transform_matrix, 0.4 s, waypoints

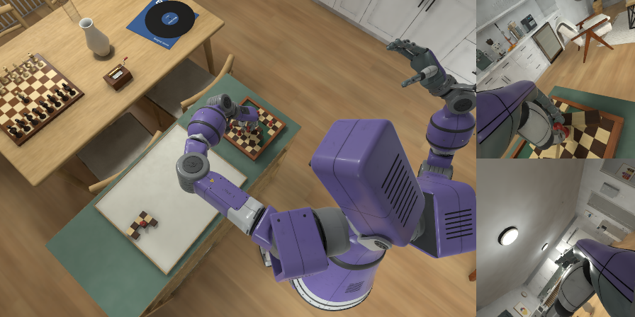R 414 -199 546, 0 99 16, 97 -4 24, 96, tips 15 -12 123, 21 106 124, 4 106 125, -13 107 122. L 499 184 125, -2 -4 -100, -9 100 -3, 8, tips 15 -35 124, 24 -58 126, 6 -57 125, -10 -38 58. Base. Camera 5 338 1134, 34 -8 -94, -18 -98 2
right matrix: -0.243 0.970 0.004 0.414 -0.157 -0.043 0.987 -0.199 0.957 0.239 0.163 0.546; gripper: 0.096; thumb: 0.015 -0.012 0.123; index: 0.021 0.106 0.124; middle: 0.004 0.106 0.125; ring: -0.013 0.107 0.122
left matrix: -0.996 -0.091 -0.018 0.499 -0.090 0.995 -0.035 0.184 0.021 -0.034 -0.999 0.125; gripper: 0.008; thumb: 0.015 -0.035 0.124; index: 0.024 -0.058 0.126; middle: 0.006 -0.057 0.125; ring: -0.010 -0.038 0.058
base: 0.000 0.000 0.000

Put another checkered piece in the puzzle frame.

right matrix: -0.243 0.970 0.003 0.414 -0.158 -0.043 0.987 -0.200 0.957 0.239 0.164 0.546
left matrix: -0.928 0.371 -0.035 0.511 0.372 0.928 -0.025 0.112 0.024 -0.036 -0.999 0.119; gripper: 0.000; thumb: 0.016 -0.044 0.122; index: 0.023 -0.054 0.123; middle: 0.006 -0.054 0.124
